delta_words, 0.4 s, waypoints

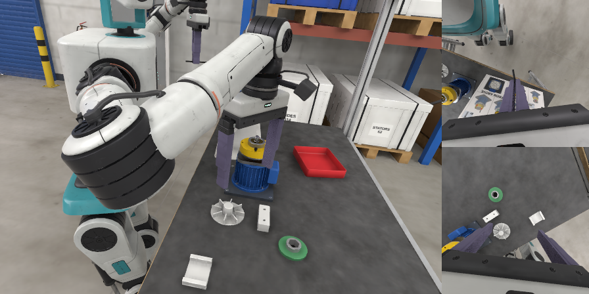R 78 297 454, 0 100 0, -77 0 -64, 122. L -83 195 1063, 0 100 -1, -37 1 93, 4. Base. Camera 526, 4 48 88, 100 -8 0

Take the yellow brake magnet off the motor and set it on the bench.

R right 0 tipaway 0 L right 0 tipaway 0 close 3 B500500639
